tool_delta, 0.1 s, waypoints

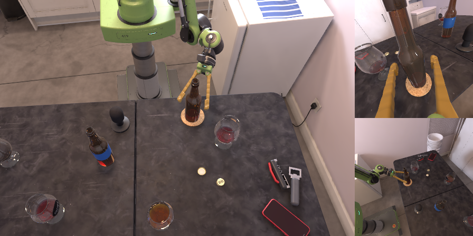R 65 858 580, -32 42 -85, -94 0 35, 94. Camera 962, 0 86 51, 100 0 0

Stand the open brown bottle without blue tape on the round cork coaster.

R499500501500500500502
